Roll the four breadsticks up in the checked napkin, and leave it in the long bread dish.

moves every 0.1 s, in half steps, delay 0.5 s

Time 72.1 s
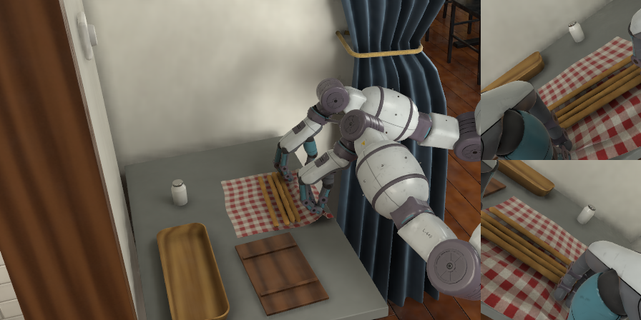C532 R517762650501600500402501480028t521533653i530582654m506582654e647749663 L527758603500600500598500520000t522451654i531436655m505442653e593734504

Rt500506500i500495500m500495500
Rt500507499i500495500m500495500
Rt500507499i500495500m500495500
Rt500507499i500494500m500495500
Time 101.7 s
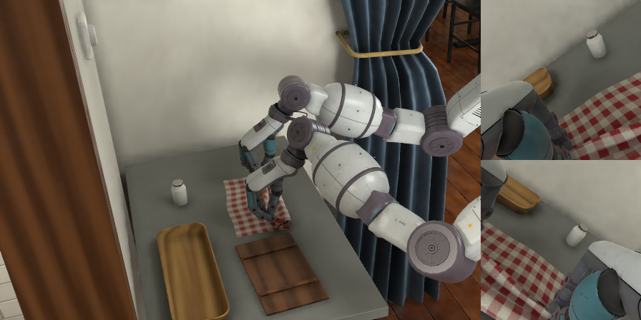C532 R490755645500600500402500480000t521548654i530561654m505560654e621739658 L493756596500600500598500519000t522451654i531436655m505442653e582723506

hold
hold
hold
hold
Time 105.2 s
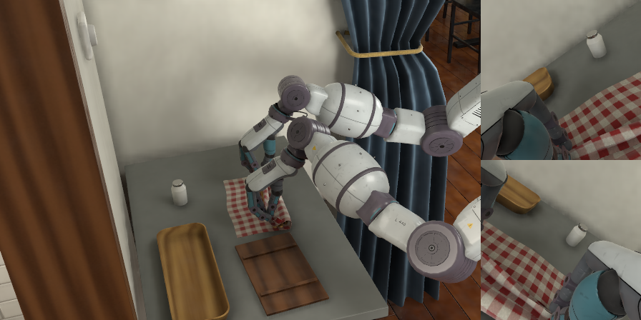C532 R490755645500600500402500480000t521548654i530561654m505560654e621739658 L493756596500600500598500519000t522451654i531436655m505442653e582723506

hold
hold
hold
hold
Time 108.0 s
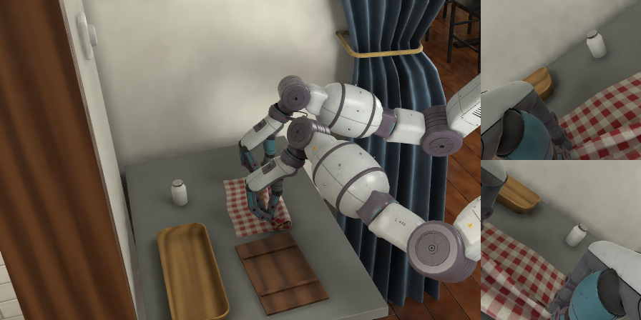C532 R490755645500600500402500480000t521548654i530561654m505560654e621739658 L493756596500600500598500519000t522451654i531436655m505442653e582723506

hold
hold
hold
hold
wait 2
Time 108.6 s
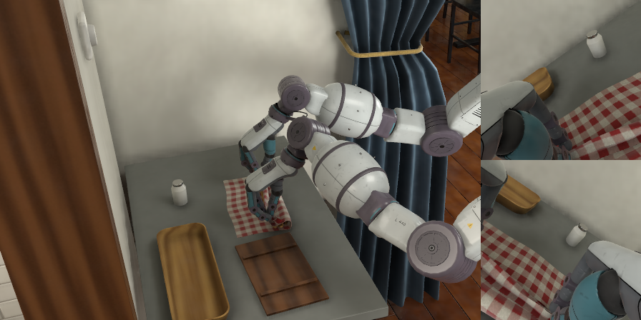C532 R490755645500600500402500480000t521548654i530561654m505560654e621739658 L493756596500600500598500519000t522451654i531436655m505442653e582723506

hold
hold
hold
hold
hold
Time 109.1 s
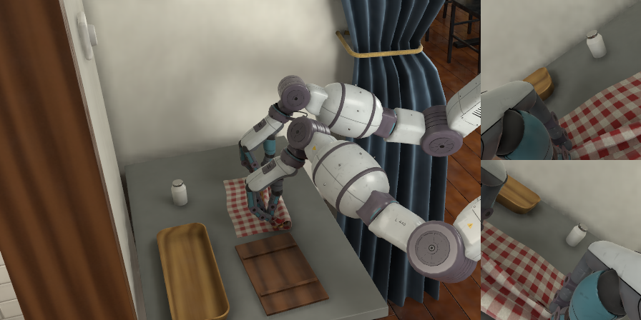C532 R490755645500600500402500480000t521548654i530561654m505560654e621739658 L493756596500600500598500519000t522451654i531436655m505442653e582723506

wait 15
R500498500t504530487i499483492m501493496 L503498501t503471488i498521491m501505497
R501498502t502512494i499499498m501507499 L505496502t501490495i499501499m500491500
R501498502t502488499i501520501m501520501 L507494502t500513499i499483500m500480501
Rt502477500i503525501m500523501 L505496502t500523500i499478500m500475502
R499496498t501473501i502524500m501518500 L503494501t500529501i499477499m501482500
R497494499t500484500i501515499m500515500 L501492502t500517501i500485499m500485501
R495492498t500495500i500506499m500509500 L498492501t500506500i500494499
R493494498i500502500 L496492500m500494501
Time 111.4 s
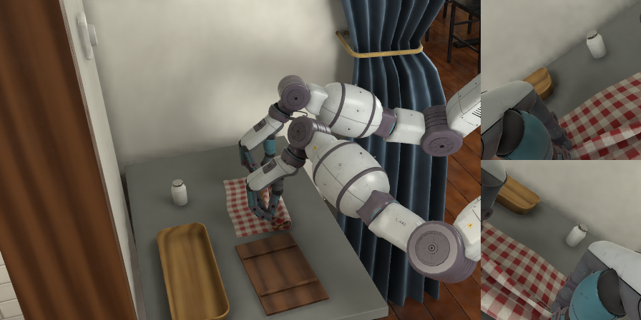C532 R490754645500600500402500480000t519548653i526563655m505561654e621739658 L494755596500600500598500519000t522450653i531435656m505440653e582723506

R484496497t500501500m500501500 L488494496t500499500m500498500
R474498495 L477498496
R460500491 L466500494
R450502491 L458502490
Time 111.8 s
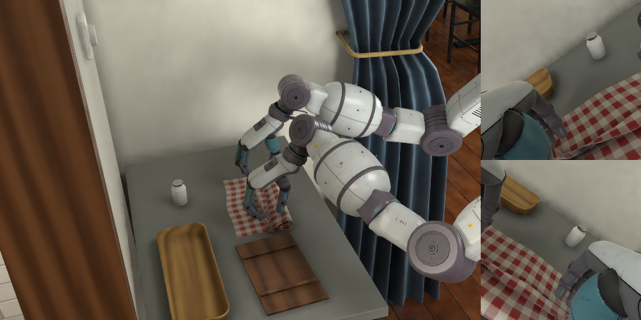C532 R490754645500600500402500480041t521525653i530589655m506585654e620739658 L495754597500600500598500519041t521475653i529411655m506415654e582723506

R452508491 L458506490
R458514490500502500500 L463512493e489486506
R469516492 L473514495e491488505
R476512494501500502500 L478510498e493494505
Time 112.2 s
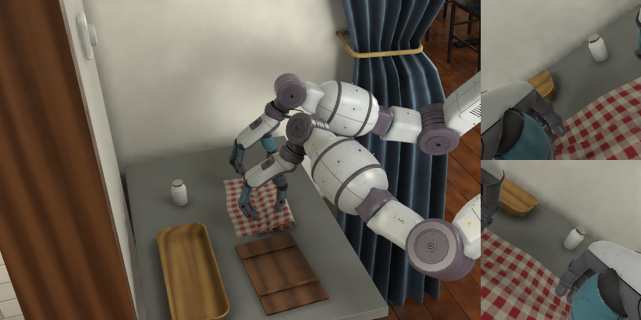C532 R487753644500600500402500480045t522525653i530591655m506590654e617737657 L492753596500600500598500520045t522475653i529409655m506410655e581721507

R488508496 L489508498
hold
hold
hold
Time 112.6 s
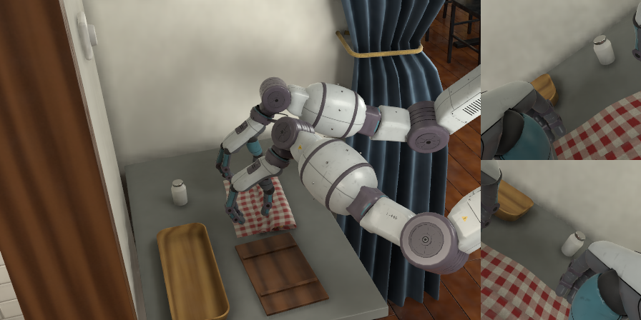C532 R477755642501600500402501481044t522526653i530591655m506590654e609733653 L483754594501600500598500520045t522475653i529409655m506409655e579718509

hold
hold
R496506501 L496504500t500497500i500503500m500503500
R492518501 L490514497501498497500t500495499m500502499
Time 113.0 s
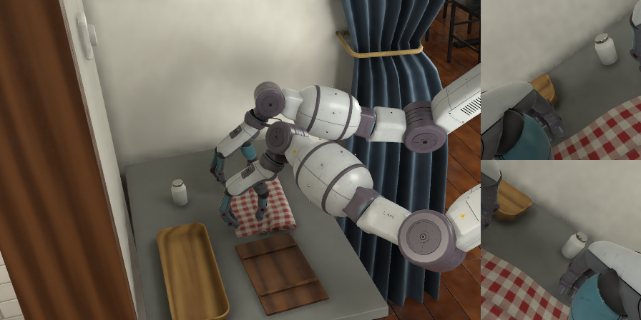C532 R473756641500600500402500481044t522526653i530591655m506590654e607732652 L480756594500600500598500519045t522475653i529409655m506409655e578718509

R489524500 L490522497t500499500i500501500m500502500
R494522500 L495522498t500498500i500501500m500501500
R498516501 L499516498t500495499i500504499m500502499
R502512499 L500512500t500499500i500501500m500501500
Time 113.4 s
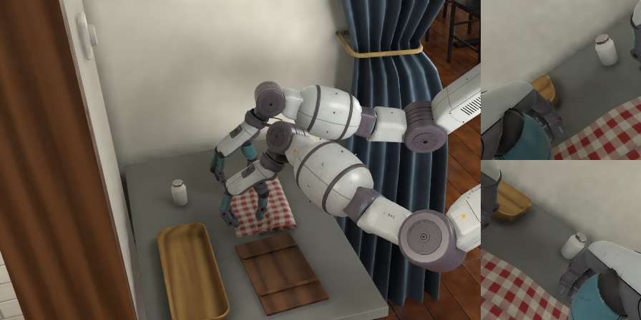C532 R473756641500600500402500481044t522526653i530591655m506590654e607732652 L480756594500600500598500519045t522475653i529409655m506409655e578718509

R502508499 L500510500t499501500
R500508500 L500508500m500499501
R500510500 L500508500
L500510500t500501500
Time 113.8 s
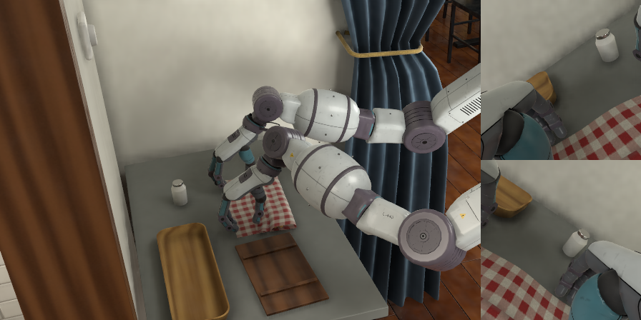C532 R472760641500600500402500481044t522526653i530591655m506590654e606731651 L479760594501600500598499520040t522472653i529411655m506412654e578718510

L500510500
R500510500i500499500
Rt500499501 Li501499500
hold
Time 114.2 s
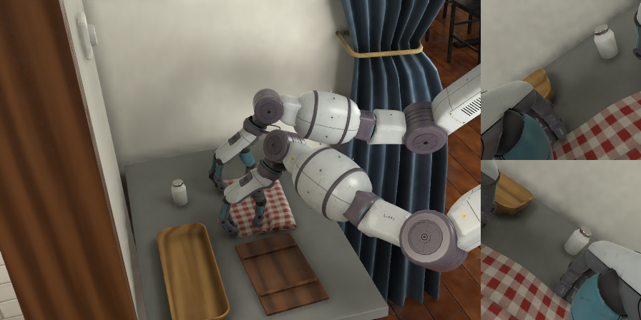C532 R472762641500600500402500481044t521526653i530590655m506590654e607732651 L479762593501600500598499520037t521471653i529413654m506413654e579719510

hold
R500510500t500502500i500497500m500497500 Lt500498500i500503500m500503500
R503510501t500505500i500495500m500495500 L503508501t500496500i500504500m500505500
R505508502 L505508502
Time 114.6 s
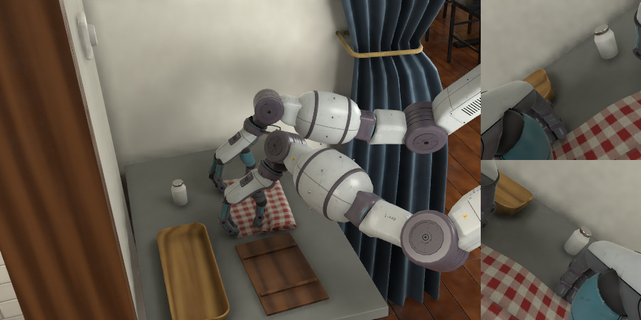C532 R472762641500600500402500481043t521527653i530591655m506590654e607732651 L479762593500600500598500520038t521471653i530413654m506413654e579719510

R505508502t501505500i500495500m500495500 L507508502t500496500i500504500m500504500
R505508502t501505500i500495500m500495500 L507508502t500497500i500504500m500504500
R505508502i500495500m500495500 L505508502t500497500i500504500m500504500
Rt500504500i500495500m500495500 L504510500i500505500m500504500
R503508501t500504500i500494500m500495500 Lt500497500i500505500m500504500
Rt500504500i500494500m500495500 Lt500497500i500505500m500504500
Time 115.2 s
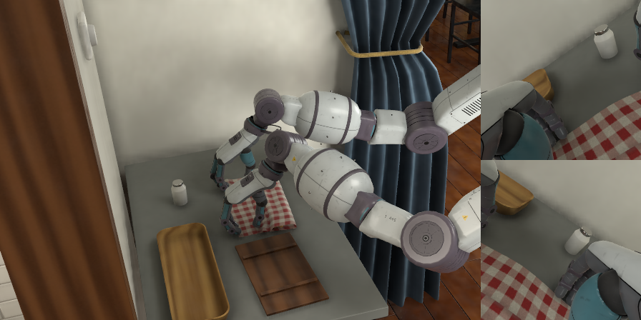C532 R473762641500600500402500481037t521530653i530587655m506586654e607732651 L479762594500600500598500520032t521469653i530414654m506417654e579719510

Rt500505500i500494500m500495500 Lt500497500i500506499m500504500
R498510501t500505500i500494500m500495500 Lt500497500i500507499m500505500
Rt500506500i500494500m500495500 Lt500497500m500505500
Rt500507500i500494500m500495500 Lt500497500i500504500m500505500
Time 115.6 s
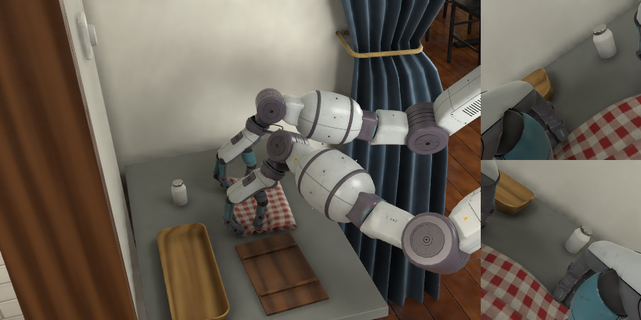C532 R474762642500600500402500481027t521534653i530582655m506580654e608733652 L480762594500600501598500520025t521465653i530417655m506421654e580720510

Rt500508499i500494499m500495500 Li500503500m500504500
Rt500509499i500493500m500495500 L498510501t500497500i500503500m500504500
Rt500509499i500494500m500495500 Lt500496500i500504500m500505500
Ri500495500m500495500 Li500504500
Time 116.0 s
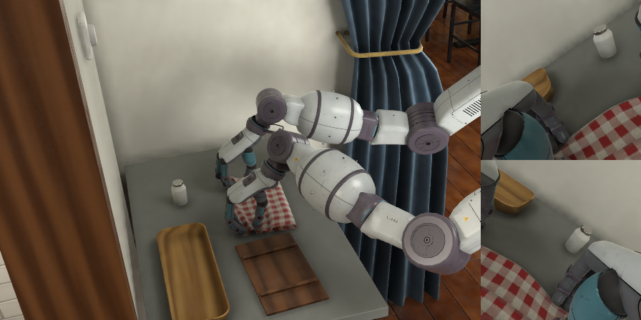C532 R474762642500600500402500481018t521536654i530575655m506574654e608733652 L481762594500600501598500520017t522462653i530423654m506426654e580720510

Rt500507500i500494499m500495500 Lt500495500i500504500m500505500
Rt500507499m500495500 Lt500494500i500504500m500505500
Rt500508499 L497512499498500501500t500494500i500504500
Rm500499500 L497512499t500493500i500504500
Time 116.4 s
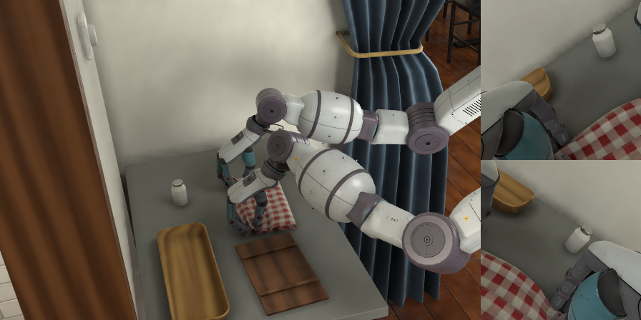C532 R474762642500600500402500481006t521541654i530568655m506568655e608733652 L481762594501600501598499520010t521460653i530427654m506432654e580720510

Rt502517495i499490496m500496498 Lt500492499i500505500
Rt503528490i499482493m501493496 Lt500491499i500505500
Rt504536485i498477490m501490494 Lt500491499i500505500
Lt500490499
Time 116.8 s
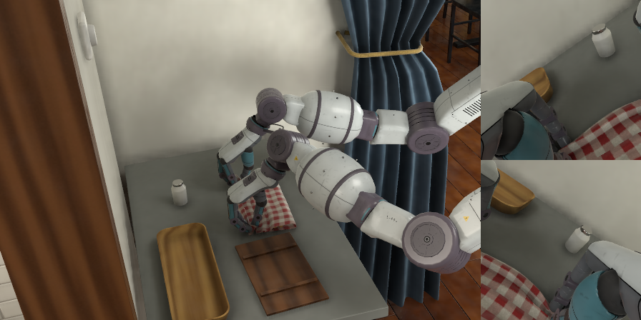C532 R474761642500600500402500481000t521546655i530563655m506562655e608733652 L481762594501600501598499520002t521458654i530432654m506438655e580720510

Lt501487496i499507497m500503498
Lt502476491i498515494m501506496
Rm501490495 Lt504465485i498522490m501510494
Lt504463485i498523490m501510495
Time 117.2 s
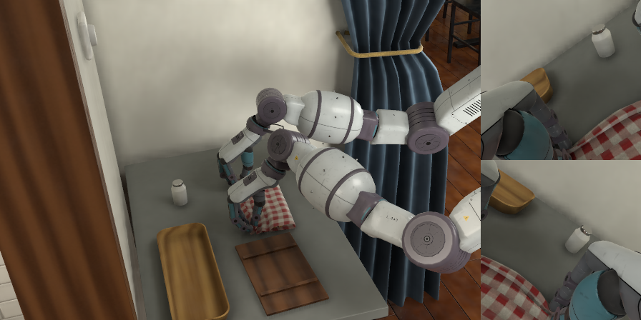C532 R474762642500600500402500481000t521548654i531563655m506561655e608733652 L481762594501600500598499520000t521454654i530436655m506440655e580720510

Li499523490m501510495
L497512497t505463484
hold
L497512499
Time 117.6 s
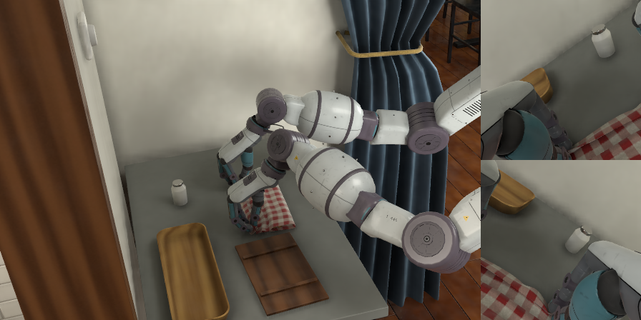C532 R474762642500600500402500481000t521549654i531561654m506560654e608733652 L481762594501600500598499520000t521453655i530436655m506439654e580720510

hold
hold
hold
hold
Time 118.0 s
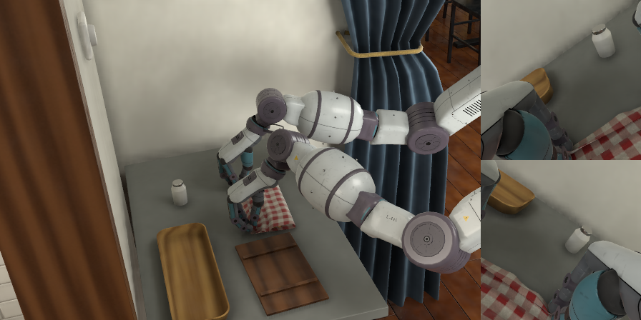C532 R474762642500600500402500481000t521548654i531561654m506560654e608733652 L481762594501600500598499520000t521453655i531437655m506440654e580720510

hold
R503498501 L502498499
R507486502 L506486500
R508472503 L507474502
R510470503 L510472503
R506484500 L508484503
R502500499 L503498501
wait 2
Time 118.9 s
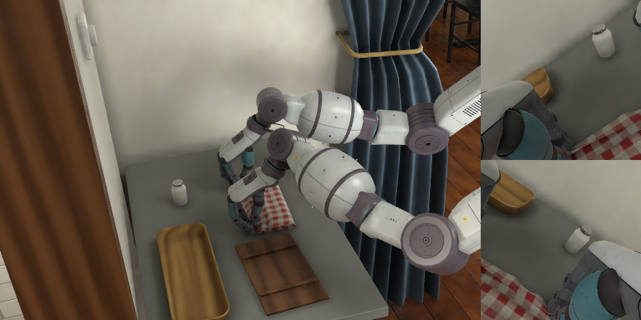C532 R474760642500600500402500481000t521549654i531561654m506560654e609733652 L481761594501600500598499520000t521453655i530437655m506440654e580720509

hold
hold
R504502500 L503502501
L503504501
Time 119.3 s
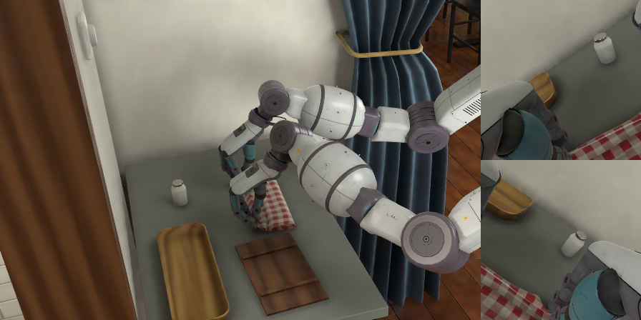C532 R476756642500600500402500481000t521549654i531561654m506560654e609733653 L483756594500600500598500520000t521453655i530437655m506440654e579719509

hold
hold
hold
hold
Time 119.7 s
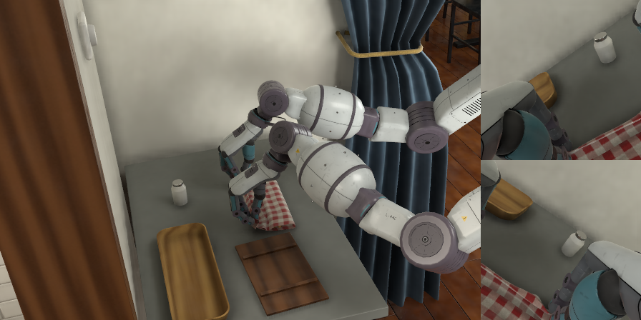C532 R476756642500600500402500481000t521549654i531561654m506560654e609733653 L482756594500600500598500520000t521453655i530437655m506440654e579719509

hold
hold
hold
hold
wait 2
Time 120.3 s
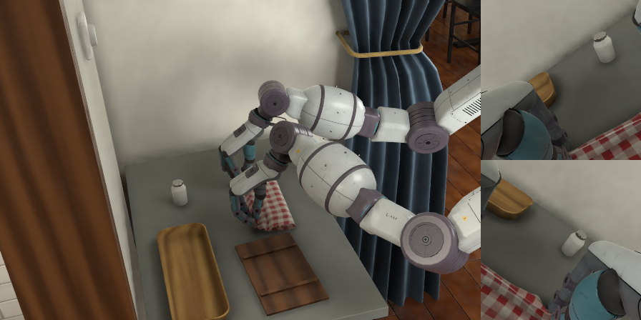C532 R476756642500600500402500481000t521549654i531561654m506560654e609733653 L483757595501600500598500520000t521453655i530437655m506440654e579719509

R500502500
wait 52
R514494503 L513494501
R530488506 L529486504
R540484509 L541480506
R540482510 L543478507e506506487
R540488510 L542480510
R540492509 L542486510
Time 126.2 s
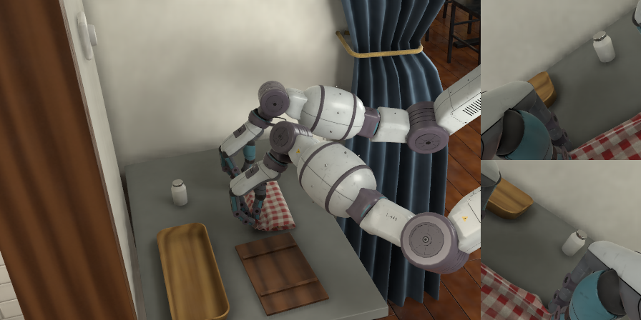C532 R476756642500600500402500481000t521549654i531561654m506560654e609733653 L483757595501600500598499520000t521453655i530437655m506440654e579719509

R540496509 L541494508
R540496509 L543496507
R537500507 L543500507
R536504505 L544504509
